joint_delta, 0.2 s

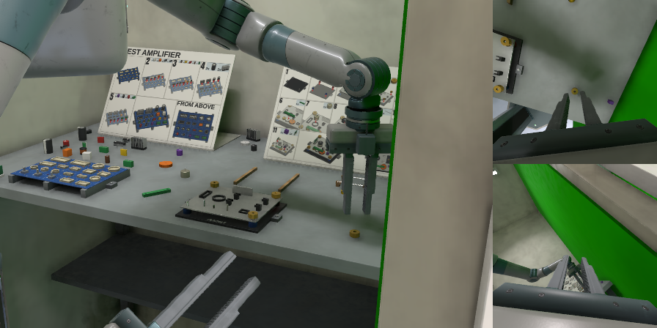R joints -39 37 -36 99 23 74 -148, 221 -216 169, 81 36 46, 59 -43 -69, 30. L joints 61 29 -87 89 64 -78 -46, 593 146 65, 0 0 -100, 95 -30 0, 28. Torso joints 929. Base. Camera 23 -802 512, 32 89 -31, 94 -33 1

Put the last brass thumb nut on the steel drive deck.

L493497498490495508498500 B500500500
